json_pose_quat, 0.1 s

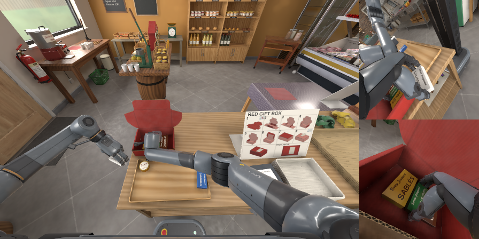R 574 156 840, 2 1 -100, 100 3 2, 84, tips 16 -2 124, 28 99 124, 6 99 125, -14 43 56. L 418 322 940, -1 0 -100, 39 92 0, 74, tips 17 -2 124, 28 -93 125, 6 -93 125, -14 -43 56. Base. Head 0 46. Camera 131 0 1521, 70 0 -72, 0 -100 0
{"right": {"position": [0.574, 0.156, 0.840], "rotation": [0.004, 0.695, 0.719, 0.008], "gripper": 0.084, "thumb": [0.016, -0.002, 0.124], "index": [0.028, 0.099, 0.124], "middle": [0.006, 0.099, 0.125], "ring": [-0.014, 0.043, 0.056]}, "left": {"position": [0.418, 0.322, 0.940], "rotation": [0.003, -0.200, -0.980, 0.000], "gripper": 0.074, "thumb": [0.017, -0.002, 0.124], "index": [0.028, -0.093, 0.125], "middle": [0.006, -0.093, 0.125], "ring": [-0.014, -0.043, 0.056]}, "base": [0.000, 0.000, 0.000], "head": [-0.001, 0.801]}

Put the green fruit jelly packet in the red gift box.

{"right": {"position": [0.575, 0.156, 0.838], "gripper": 0.085, "thumb": [0.017, -0.003, 0.124], "index": [0.028, 0.100, 0.124], "middle": [0.006, 0.100, 0.125], "ring": [-0.013, 0.043, 0.056]}, "left": {"position": [0.417, 0.322, 0.940], "gripper": 0.059, "thumb": [0.020, -0.035, 0.120], "index": [0.027, -0.076, 0.125], "middle": [0.006, -0.076, 0.123], "ring": [-0.013, -0.043, 0.056]}}
